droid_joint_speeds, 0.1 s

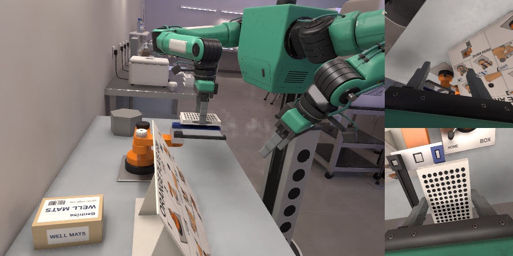R joints 81 -4 -91 98 -99 90 112, 407 167 255, 0 0 -100, -16 -99 0, 80. L joints 52 116 -79 130 118 -44 -64, 316 458 265, 23 -44 -87, 88 48 -1, 70. Torso joints 765. Base. Camera 704 977 515, -30 -89 -34, -95 29 9

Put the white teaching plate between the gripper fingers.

[0.00, -0.16, 0.00, -0.24, 0.00, -0.01, -0.08, 0.32, 0.00, 0.00, 0.00, 0.00, 0.00, 0.00, 0.00, 0.37, 0.000, 0.000, 0.000, 0.00]
